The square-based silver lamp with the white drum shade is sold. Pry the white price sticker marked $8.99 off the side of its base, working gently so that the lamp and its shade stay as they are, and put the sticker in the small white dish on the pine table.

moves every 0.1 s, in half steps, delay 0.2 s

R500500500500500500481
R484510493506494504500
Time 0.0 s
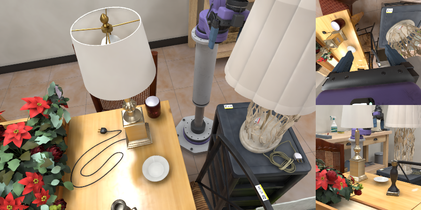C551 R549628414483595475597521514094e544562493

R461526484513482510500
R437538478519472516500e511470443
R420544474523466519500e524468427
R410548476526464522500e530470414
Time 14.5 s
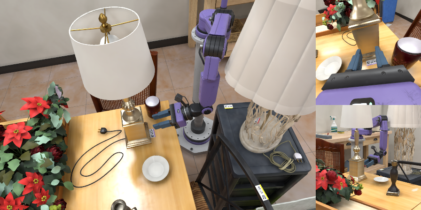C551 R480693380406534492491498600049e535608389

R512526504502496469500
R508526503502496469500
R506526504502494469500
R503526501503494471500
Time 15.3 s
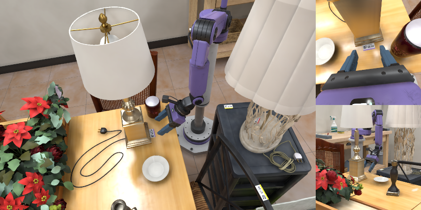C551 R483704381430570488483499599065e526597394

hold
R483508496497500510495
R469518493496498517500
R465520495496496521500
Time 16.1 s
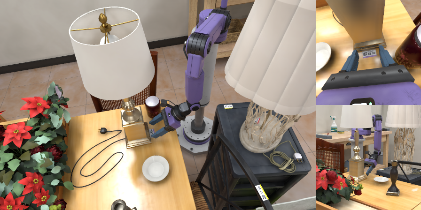C551 R475709380420558485481500598060e522607391

R497512499
R500510500
R500508500
hold
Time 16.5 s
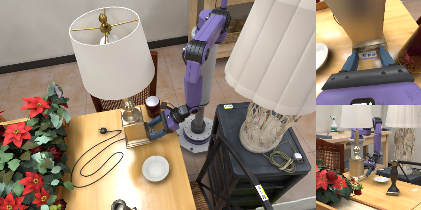C551 R474711380418555483480500598060e521612391

hold
R500504500500500500497
hold
hold
hold
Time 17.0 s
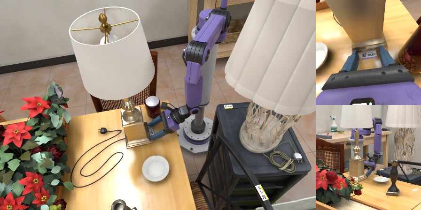C551 R474712380417554484480500598060e522613390

R500504500501500497497
hold
R500504500500500500497
hold
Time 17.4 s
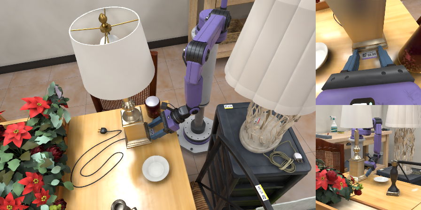C551 R474712380418554484480500598055e521613390

R500504500500500500497
hold
R500504500501500497497
hold
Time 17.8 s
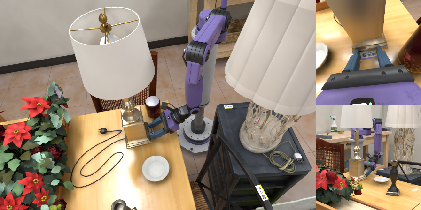C551 R474712380417554483480500598049e522613390

R500504500499500498497
hold
R500504500502500499497
hold
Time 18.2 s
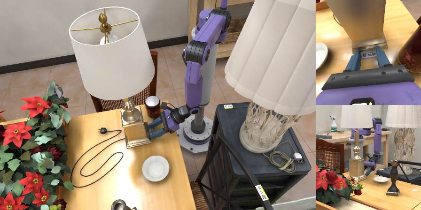C551 R474712380418554483480500598046e521613390

R501504502500500500497
hold
hold
R501500502501500497500
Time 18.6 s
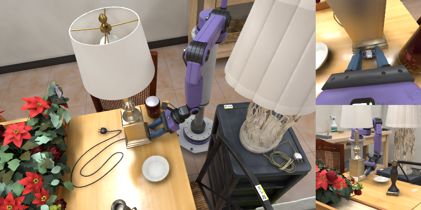C551 R474712380417554483480500598040e522613390

R501494502
R499500498498500501500
R499504498499500503500
hold
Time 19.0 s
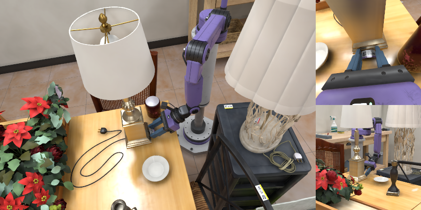C551 R474711380418554483480500598040e522612390

hold
hold
R500500500500500500497
hold
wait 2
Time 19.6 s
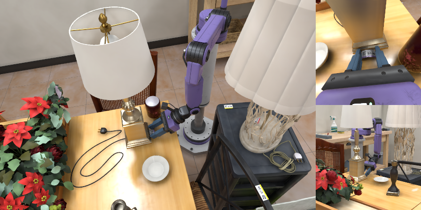C551 R474712380417553483480500598040e522614390

R500500500500500500497
hold
hold
R500498500
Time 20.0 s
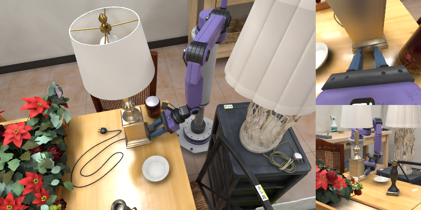C551 R474712380417553483480500598034e522614390

R501496502
R503492501501500497500
R503490501501500497505
R504488500
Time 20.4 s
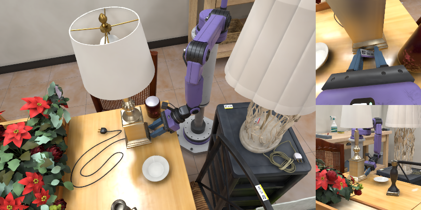C551 R474711380417554483480500598034e522613390

R506486500501500497500
R509480496500498494497
R512478493501496493500
R515478489503494492500
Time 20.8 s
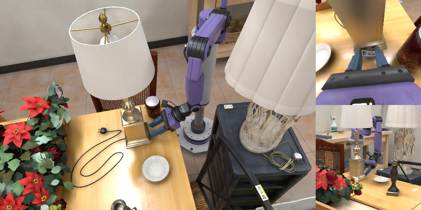C551 R475708380419556484480500598039e522609391

R514480488501492493500
R508490492
hold
hold
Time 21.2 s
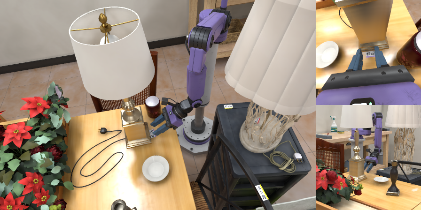C551 R478703378423560480475500597037e524602392

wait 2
R497504503501502502525
R492510508499504503500
R490516508498506505500
R488518507499508507500
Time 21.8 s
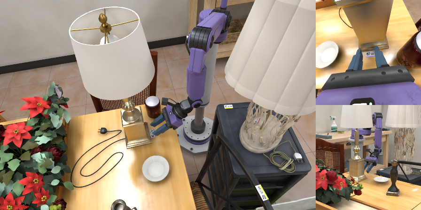C551 R478704378422560481476500597037e524602392

R492516506
R494510502499502503500
R496506502
hold
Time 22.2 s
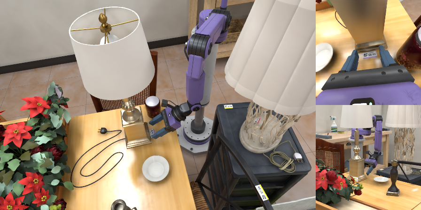C551 R476708380419557484480500598062e523608391

hold
hold
R498506501501500502500
R494512502500500504500
R492514501
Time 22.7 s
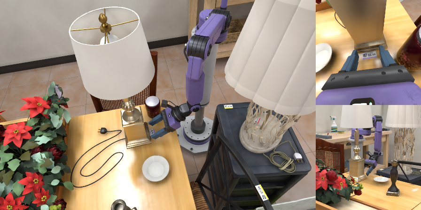C551 R475708380419556484481500598062e523609391

R494512500
R498510501
R498506501
hold
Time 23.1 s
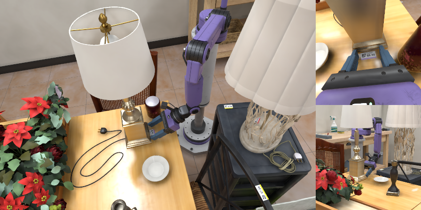C551 R474711380418555484481500598062e522612390

R500502500
R500502500500500500492
hold
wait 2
R499502503499500498493
